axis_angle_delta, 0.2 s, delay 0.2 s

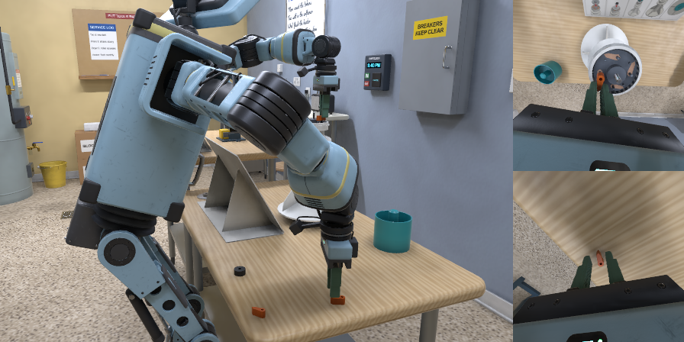R 300 -451 40, 0 0 -100, 36 93 0, 26. L 530 13 368, 0 0 -100, 19 98 0, 8. Base. Camera -125 -1123 494, 34 91 -24, 94 -35 -1

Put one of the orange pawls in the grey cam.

left position: -0.2 -0.1 -0.4; rotation: 0.00 -0.04 -1.00 0.5; gripper: 0.0
